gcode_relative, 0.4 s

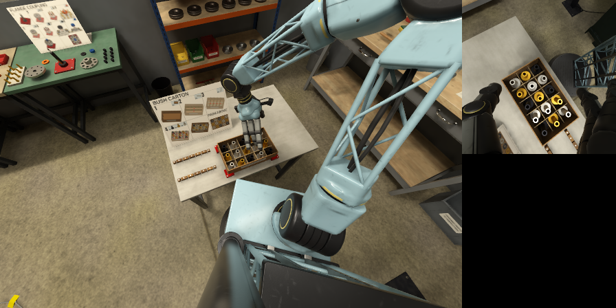R 456 178 261, -6 -47 -88, -100 3 5, 150, tips 0 -87 176, 30 124 157, 0 87 178, -30 117 163. Base. Head 13 65. Camera 0 217 886, 42 9 -90, 22 -98 0

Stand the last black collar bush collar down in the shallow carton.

G91 G1 X-0.5 Y4.0 Z1.0 A-0.1 B0.0 C0.8 S152.3
M100 (thumb) 0.0 -1.6 -0.9
M100 (ring) 0.0 2.3 -1.1
